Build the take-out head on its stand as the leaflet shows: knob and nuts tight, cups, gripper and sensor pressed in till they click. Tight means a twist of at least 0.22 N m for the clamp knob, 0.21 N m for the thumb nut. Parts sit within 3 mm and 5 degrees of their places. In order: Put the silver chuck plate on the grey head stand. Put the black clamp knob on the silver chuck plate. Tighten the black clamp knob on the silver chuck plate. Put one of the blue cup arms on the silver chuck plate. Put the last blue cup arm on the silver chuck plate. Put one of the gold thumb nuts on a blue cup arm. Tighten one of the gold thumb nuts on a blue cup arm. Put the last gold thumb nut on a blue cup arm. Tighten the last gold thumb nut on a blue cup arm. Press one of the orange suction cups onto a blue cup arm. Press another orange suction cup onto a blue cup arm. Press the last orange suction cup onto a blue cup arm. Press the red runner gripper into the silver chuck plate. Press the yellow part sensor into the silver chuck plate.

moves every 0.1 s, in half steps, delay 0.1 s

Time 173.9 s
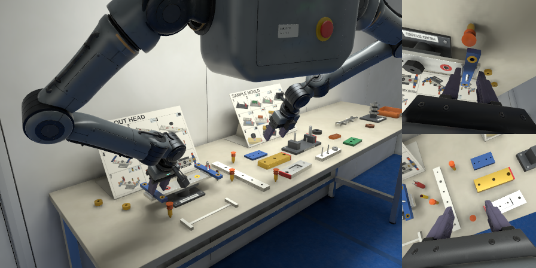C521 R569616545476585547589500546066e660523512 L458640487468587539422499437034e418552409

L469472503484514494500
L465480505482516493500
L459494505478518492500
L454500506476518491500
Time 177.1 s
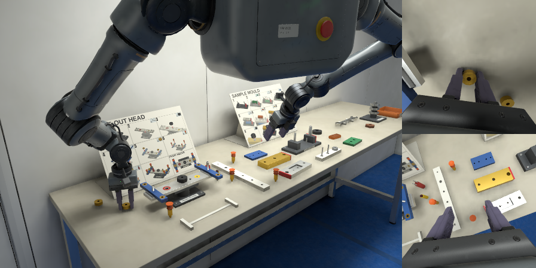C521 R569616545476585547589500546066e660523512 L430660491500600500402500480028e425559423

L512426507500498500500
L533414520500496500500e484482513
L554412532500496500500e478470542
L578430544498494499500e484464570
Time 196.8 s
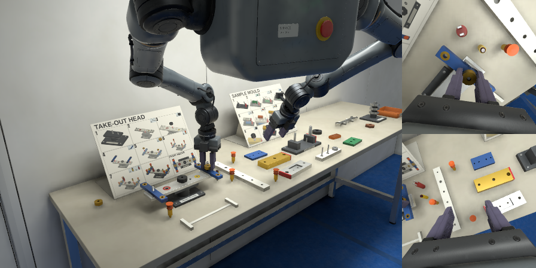C521 R569616545476585547589500546066e660523512 L503643532500600501591500458028e459538483

L501500498500602500500
L501500498500602500500
L501500498500602500500
L498500499500600500500
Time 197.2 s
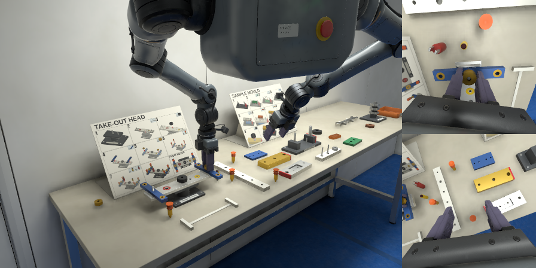C521 R569616545476585547589500546066e660523512 L503643531501600500534500406028e461532487

L498500499500594500512e508478512
L498500499500558500500
L500500500500520500500
hold
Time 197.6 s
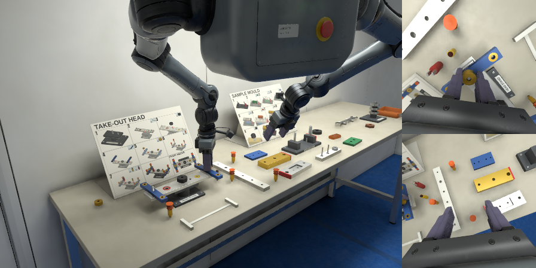C521 R569616545476585547589500546066e660524512 L503643531501600500479500402031e463527490

L500500500
L499500502500498500500
L500500500500492500500
L500500500500458500500
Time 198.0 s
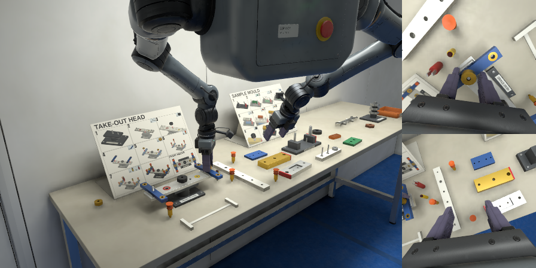C521 R569616545476585547589500546066e660523512 L503643531501600500480500402040e463527490

L500500500500420500500
L500500500500404500500
L500500500500402500500
L500500500500402500500
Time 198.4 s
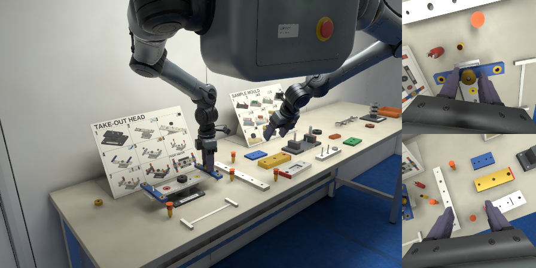C521 R569616545476585547589500546066e660523512 L503643531501600500538500408040e461532488

L500500500500402500500
L500502500500400500500
L500502500500402500500
L500500500500402500500
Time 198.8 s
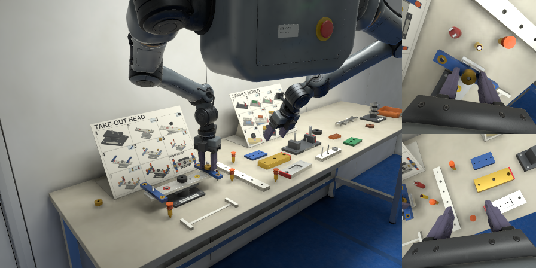C521 R569616545476585547589500546066e660523512 L503643531501600501592500460040e459538484

L499500502500402500500
L500500500500402500500
L500500500500402500500
L500500500499402502500
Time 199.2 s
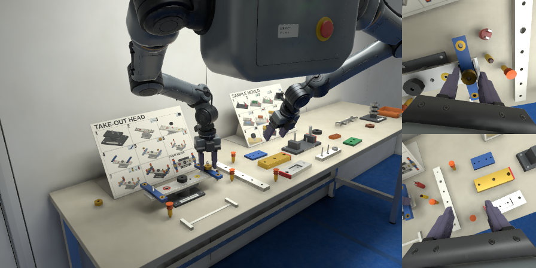C521 R569616545476585547589500546066e660523512 L503643531500600501594499534040e459544480

L500500500500402500500
L503500500500402500500
L498502499500402500500
L500500500500402500500
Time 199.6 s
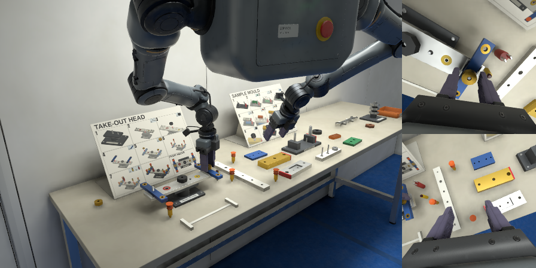C521 R569616545476585547589500546066e660523512 L503643531499600501544500590040e461550476

L500500500500402500500
L502500501500402500500
L500500500500402500500
L500500500500402500500
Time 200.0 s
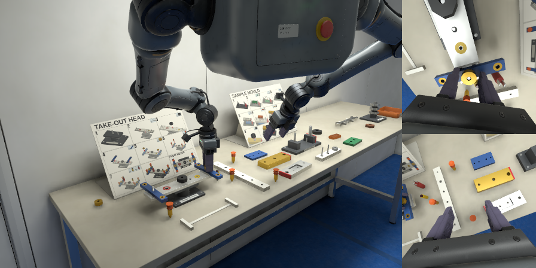C521 R569616545476585547589500546066e660523512 L503643531499600500470500595040e463555472

L500502500499408502500
L500502500500444500500
L500500500500482500500
hold
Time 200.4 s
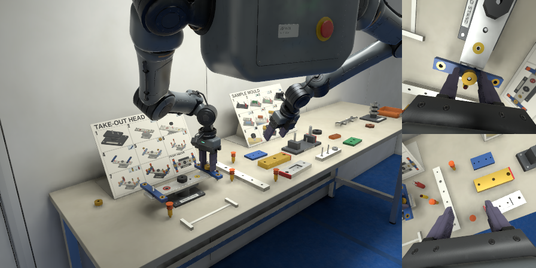C521 R569616545476585547589500546066e660523512 L503644531499600499426500567040e466558469

L502500501500502500460
hold
hold
hold
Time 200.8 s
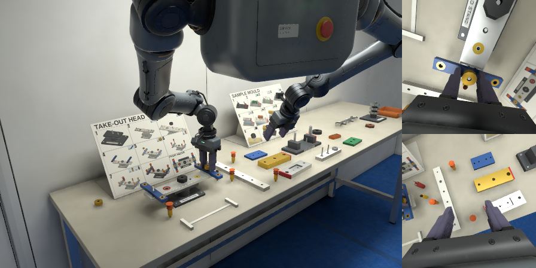C521 R569616545476585547589500546066e660523512 L503644531499600499426500567029e466558469

hold
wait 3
L500498500500542500500
L500498500500584500500
L500498500500596500500
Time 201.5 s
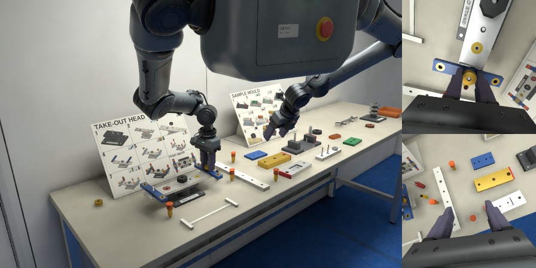C521 R569616545476585547589500546066e660523512 L503644531499600499435500576028e465558470

L500498500500596500500
L500498500500598500500
L500500500500598500500
L500500500500598500500
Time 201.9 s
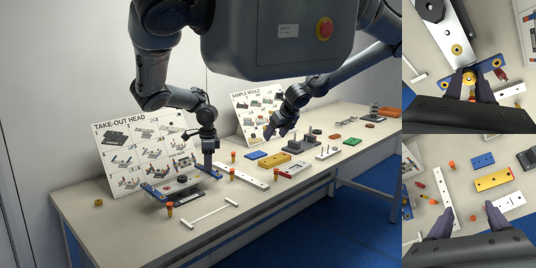C521 R569616545476585547589500546066e660523512 L503644531499600500505500600028e462553474

L500500500500598500500
L500500500500598500500
L500500500500598500500
L500500500500598500500
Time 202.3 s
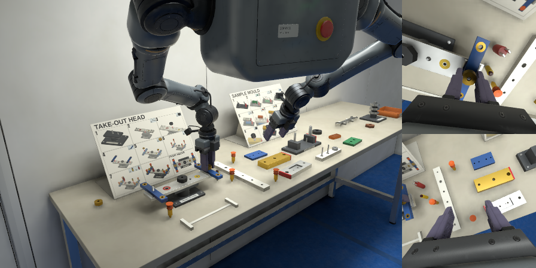C521 R569616545476585547589500546066e660524512 L503644531499600501572500569028e460548477

L500500500500598500500
L500500500500598500500
L501500498500598500500
L501500498500598500500
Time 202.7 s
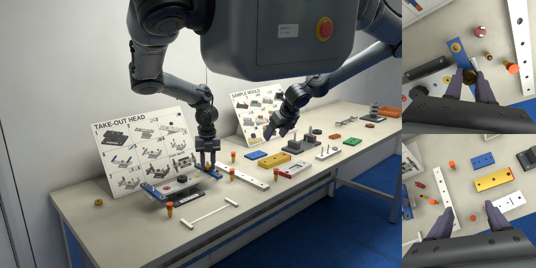C521 R569616545476585547589500546066e660524512 L503644531500600501600500500028e460542481

L501500498500598500500
L501500498500598500500
L501500498500594500500
L500500500500572500500
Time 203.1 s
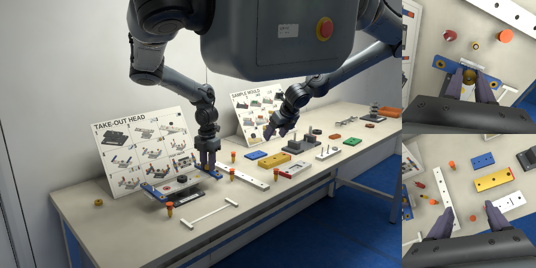C521 R569616545476585547589500546066e660524512 L503644531501600500573500431028e460536485

L500500500500548500500
L500500500500538500500
L500500500500536500500
L500500500500536500500
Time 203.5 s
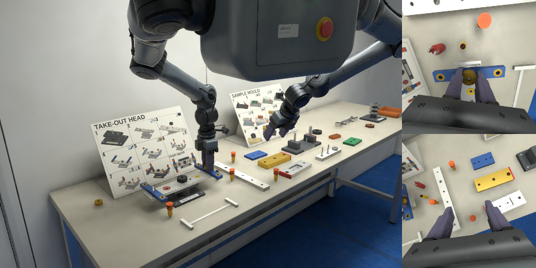C521 R569616545476585547589500546066e660524512 L503644531501600500537500407028e461533487

L500500500500536500500
L500500500500536500500
L500500500500536500500
L500500500500538500500
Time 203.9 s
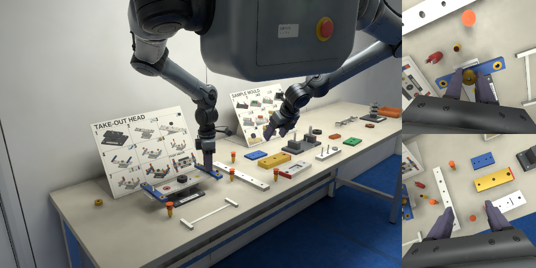C521 R569616545476585547589500546066e660523512 L503644531501600500510500401028e462530488

L500500500500536500500
L500498500500522500500
L501498498500510500500
hold
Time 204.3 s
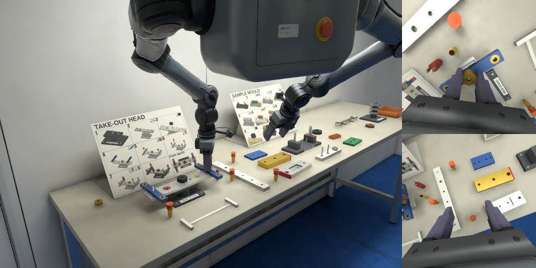C521 R569616545476585547589500546066e660524512 L503644531501600500489500401029e462528489

hold
L500500500500502500510
hold
hold
hold
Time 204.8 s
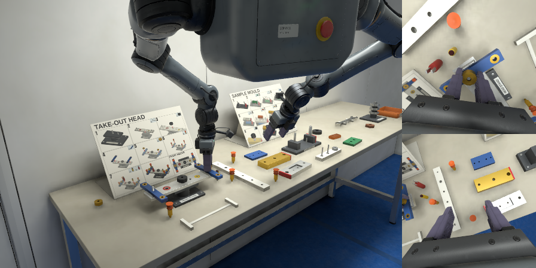C521 R569616545476585547589500546066e660523512 L503644531501600500488500401031e463528490

hold
hold
L498478499500498500500
L493456496500492500507
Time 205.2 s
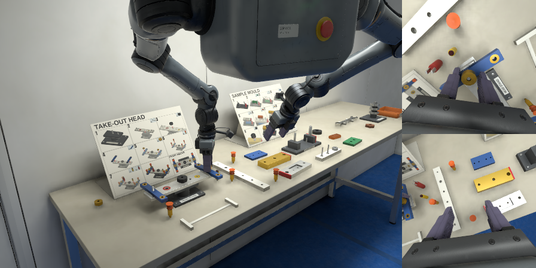C521 R569616545476585547589500546066e660523512 L503643531501600500487500401039e463528490

L470448493500472500500
L450452485498450499500
L437466479498434499500
L428484477499424502500
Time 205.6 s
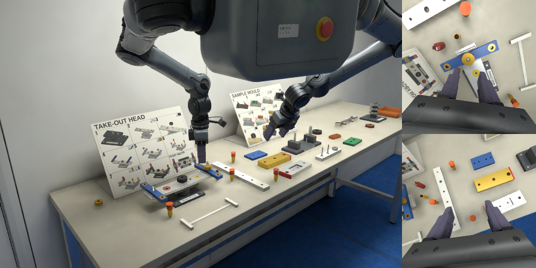C521 R569616545476585547589500546066e660523512 L495632529501600500515500401045e451523488

L425496474499420502500
L425502474500420500500
L424504476500422500500
L425502477498422499500
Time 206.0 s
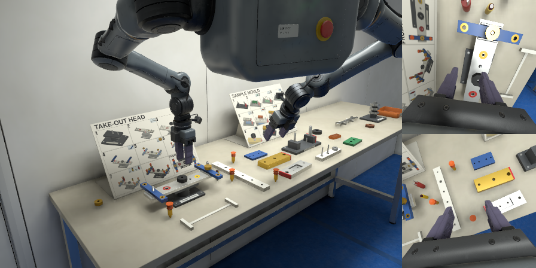C521 R569616545476585547589500546066e660523512 L479631523501600500569500428046e436524479

L427502475498422499500
L424502476500422500500
L424502476499420502500
L425502477499420502500
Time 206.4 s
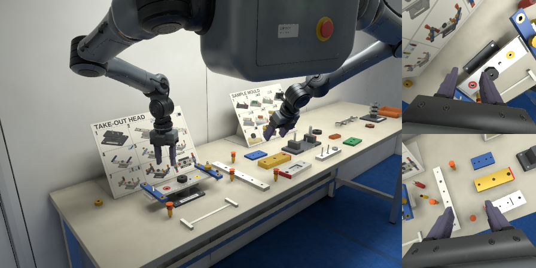C521 R569616545476585547589500546066e660523512 L462632518501600500598499480046e424527467

L427502475500422500500
L425502474500422500500
L424502476500422500500
L425502477500422500500
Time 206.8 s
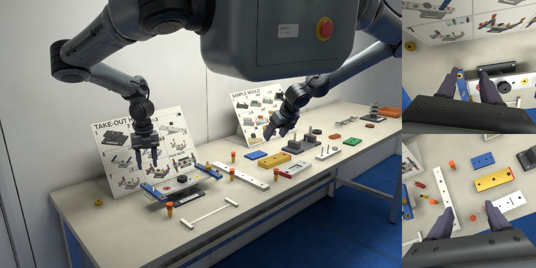C521 R569616545476585547589500546066e660523512 L445632513501600500591499541046e416529456

L425502474499420502500
L424502476499420502500
L425502477500422500500
L425502477500422500500
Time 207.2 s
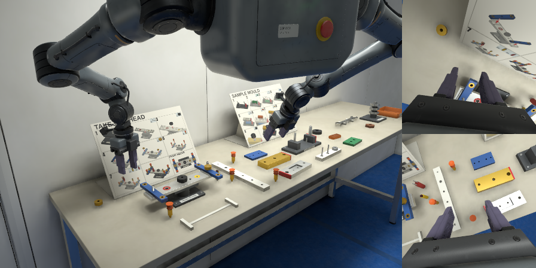C521 R569616545476585547589500546066e660523512 L428632507500600500551500586046e411530445

L425504474500422500500
L427510475500422500500
L428528477500426500500
L436546480500432500500
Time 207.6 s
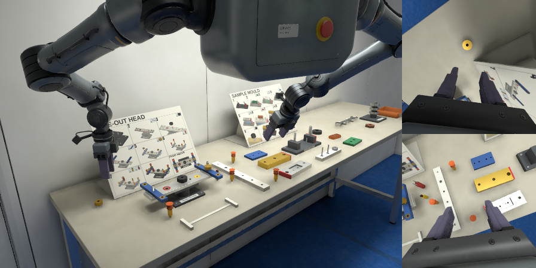C521 R569616545476585547589500546066e660523512 L411634502500600500493500600046e408531437

L455564486499450502500
L474574491500470503500
L488562495502486501500
L496540499
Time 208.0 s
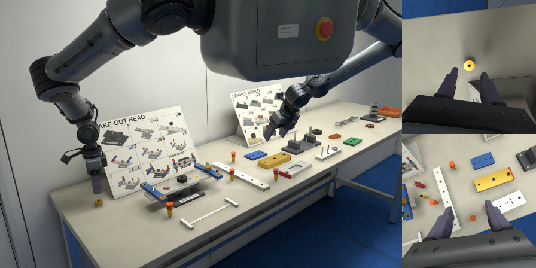C521 R569616545476585547589500546066e660524512 L402649499500600500460500592046e412537438

L499518502
L500504500500500500500
L500500500
hold
